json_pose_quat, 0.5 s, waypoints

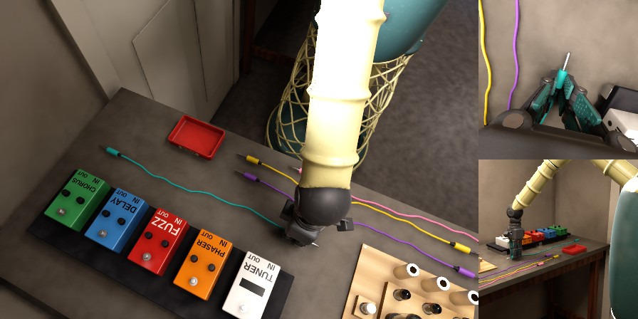R 799 -8 890, 0 0 -100, 100 -8 0, 13. Camera 1002 -72 1575, -42 -17 -89, -39 92 1
{"arm": {"position": [0.799, -0.008, 0.890], "rotation": [0.001, -0.736, -0.676, 0.000], "gripper": 0.013}}

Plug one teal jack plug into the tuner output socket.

{"arm": {"position": [0.800, -0.023, 0.913], "rotation": [0.000, -0.830, -0.557, 0.003], "gripper": 0.000}}
